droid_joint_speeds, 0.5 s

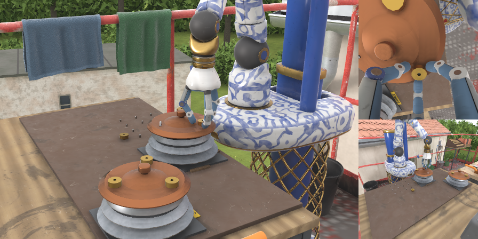R joints -9 8 23 127 -4 46 -100, 352 168 934, 0 0 -100, -70 72 0, 33, tips 0 -25 146, 21 12 147, -22 12 147. Torso joints 494. Base. Camera 955 1092 1361, -46 -81 -36, -87 50 0

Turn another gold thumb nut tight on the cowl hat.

[0.20, 0.02, 0.22, 0.00, -0.05, 0.00, -1.93, 0.83, 0.000, 0.009, 0.000, -0.010, -0.006, 0.000, 0.008, -0.003, 0.000, 0.000, 0.000, 0.000, 0.000]
